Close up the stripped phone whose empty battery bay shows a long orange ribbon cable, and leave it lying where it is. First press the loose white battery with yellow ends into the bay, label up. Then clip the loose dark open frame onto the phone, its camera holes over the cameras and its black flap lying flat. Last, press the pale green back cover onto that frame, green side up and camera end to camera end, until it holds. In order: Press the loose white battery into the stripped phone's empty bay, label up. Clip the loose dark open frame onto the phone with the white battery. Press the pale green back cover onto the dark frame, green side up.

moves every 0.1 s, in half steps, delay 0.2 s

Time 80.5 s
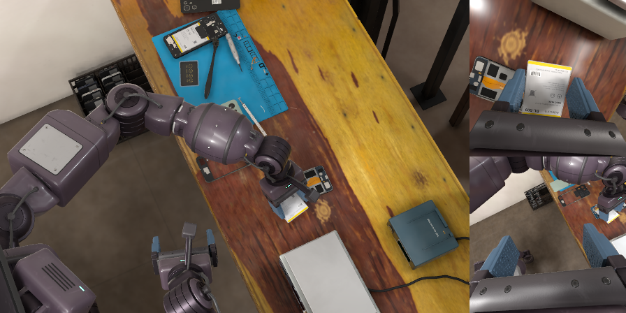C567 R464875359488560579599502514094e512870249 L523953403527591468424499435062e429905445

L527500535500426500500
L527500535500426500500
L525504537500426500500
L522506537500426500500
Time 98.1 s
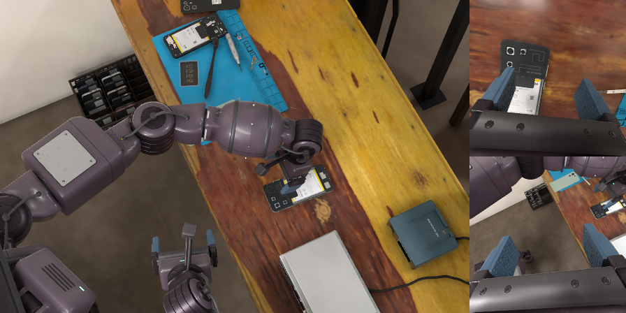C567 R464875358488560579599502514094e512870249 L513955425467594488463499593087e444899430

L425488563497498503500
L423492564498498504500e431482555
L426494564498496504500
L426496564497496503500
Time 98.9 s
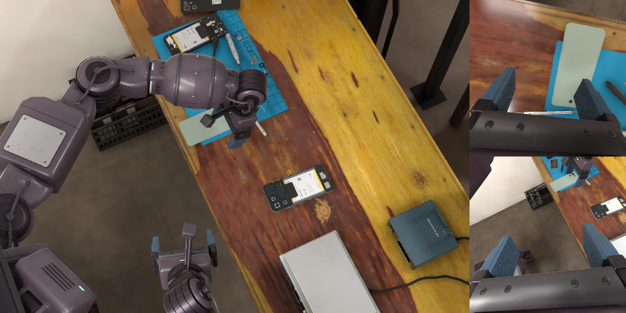C567 R464876359488560579599502514094e512870249 L481950453464592484460500592087e414893456

L465514529
L484512515
hold
hold
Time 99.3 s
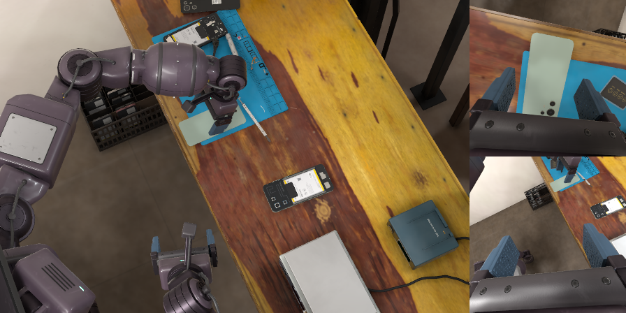C567 R464875359488560579599502514094e512870249 L470953462463591483458500591087e403892461

hold
hold
hold
hold
L501500499
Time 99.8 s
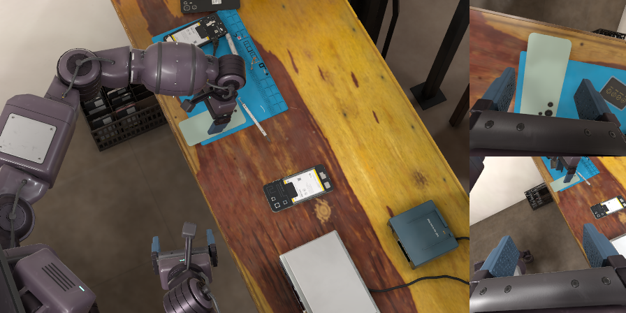C567 R464876359488560579599502514094e512870250 L470953462463591483458500591087e403893461

hold
hold
hold
L497524497
L495544494
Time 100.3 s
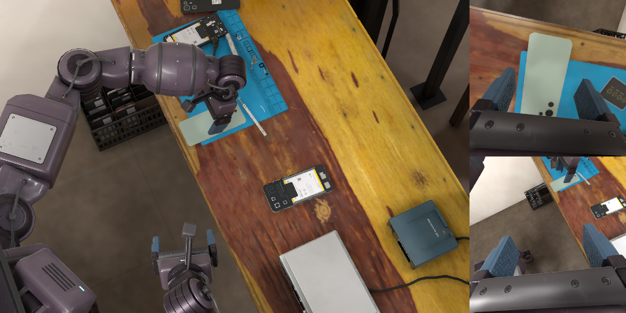C567 R464875359488560579599502514094e512870249 L470953462463591483458500591087e403893461

L496544496
L499528499
L499518499
L500514500
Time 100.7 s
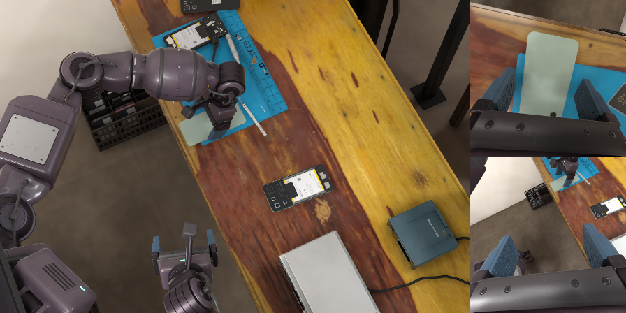C567 R464876359488560579599502514094e513870249 L469960461463591483458500591087e403896461

hold
hold
hold
hold
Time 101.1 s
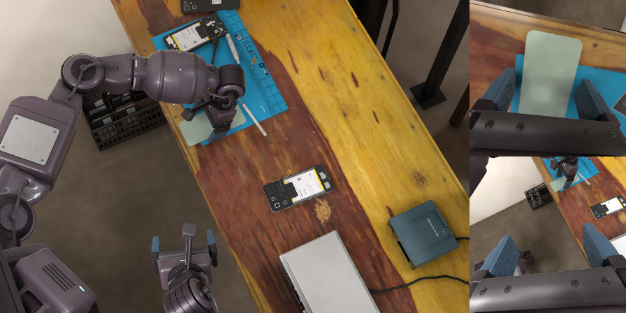C567 R464875359488560579599502514094e512870249 L469963461463591483458500591087e403897460

hold
hold
hold
L499500501
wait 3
L500500500500500500477
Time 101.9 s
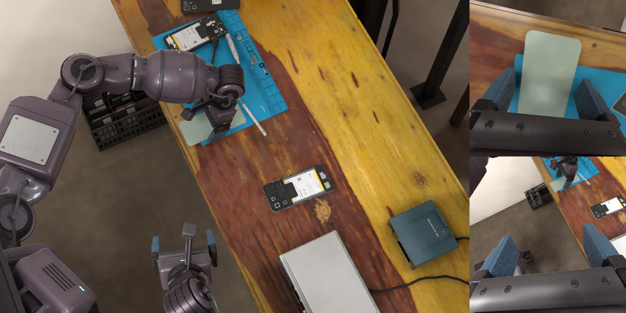C567 R464875359488560579599502514094e512870249 L469963461463591483458500591087e403897460

hold
hold
hold
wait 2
L500496500
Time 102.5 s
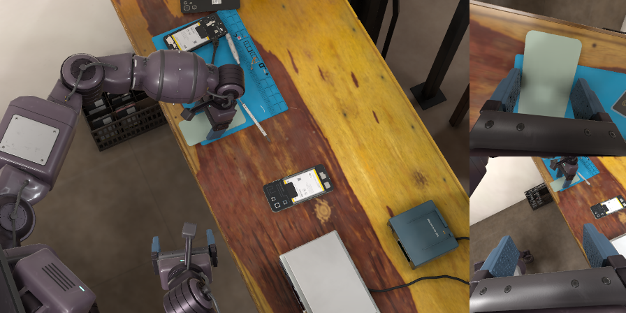C567 R464875359488560579599502514094e512870249 L469963461463591483458500591074e403897460

L500488500
L500476500
L500464500
L501466499
hold
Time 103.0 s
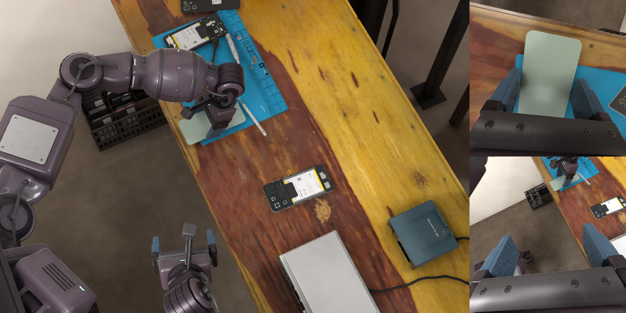C567 R464875359488560579599502514094e512870250 L469960461463591483458500591074e402896461

L499498501
hold
hold
L510496491500486500500
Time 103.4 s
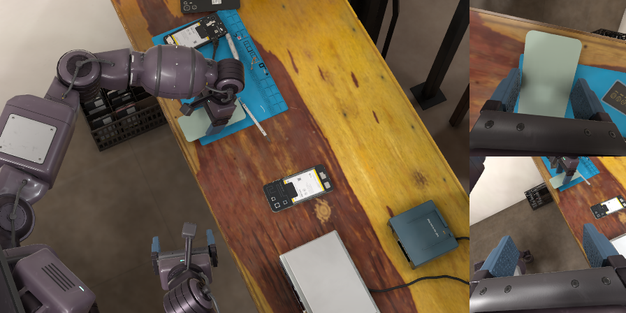C567 R464876359488560579599502514094e512870249 L469956461463591483458500591074e402894461

L522494483500468500500
L535494473500448500500e514500495
L544494465499434499500e514500495
L550494463499428499500
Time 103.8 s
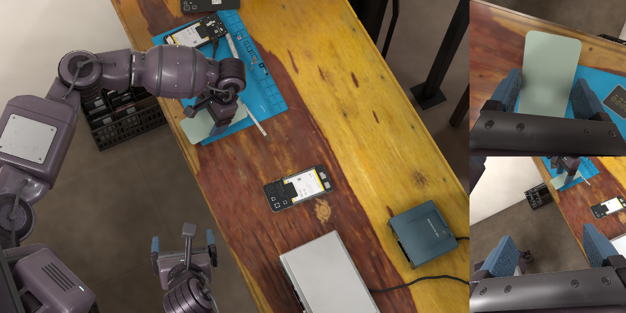C567 R464875359488560579599502514094e512870249 L471955459465591479448500585074e403895461

L550498466499426499500
L551500467500426500500
L551500467499426501500
L551500467499426499500
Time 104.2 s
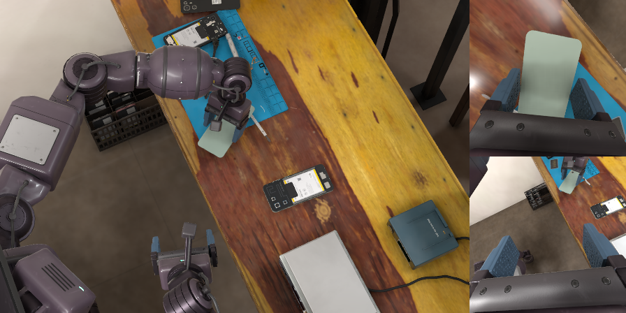C567 R464875359488560579599502514094e512870250 L482954452481591464412500547074e406895459

L551500470499426499500
L552500474500426500500
L552502474500426500500
L551502476499426499500e504492499
